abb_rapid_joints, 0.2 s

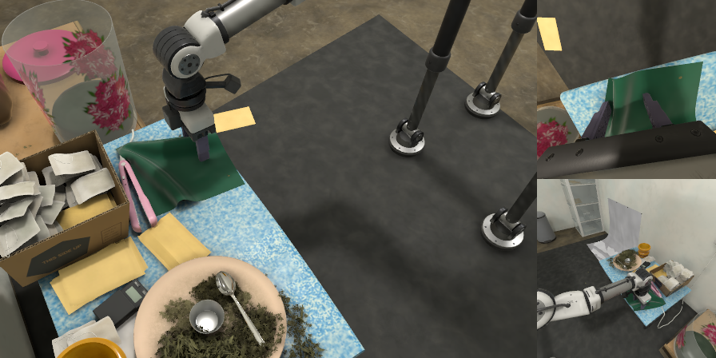R joints 72 43 -87 71 44 -78 2, 699 -237 19, 0 -1 -100, 0 100 -1, 56. Torso joints 402. Camera 902 362 737, -31 -50 -81, -85 53 -1
MoveAbsJ [72.0,43.0,-86.7,70.7,43.5,-77.9,2.5], vmax, fine, tool0;
g_MoveTo 56.2;
Set_torso [402.3];

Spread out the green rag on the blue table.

MoveAbsJ [71.8,42.9,-86.7,70.4,43.5,-77.7,2.5], vmax, fine, tool0;
